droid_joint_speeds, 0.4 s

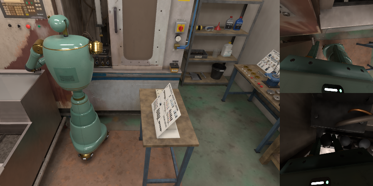R joints 62 -10 -60 54 63 -95 62, 562 79 1061, 33 12 -94, 34 -94 0, 37. L joints 12 42 -38 138 69 -118 78, 321 189 1034, 32 -10 -94, -31 -95 0, 46. Torso joints 497. Base. Camera -1435 -532 1991, 79 -6 -61, -5 -100 3

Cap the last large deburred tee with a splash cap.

[-0.01, -0.02, -0.01, -0.06, -0.03, 0.07, -0.04, 0.76, 0.00, 0.00, 0.00, 0.00, 0.00, 0.00, 0.00, 0.58, 0.000, 0.000, 0.000, 0.000]
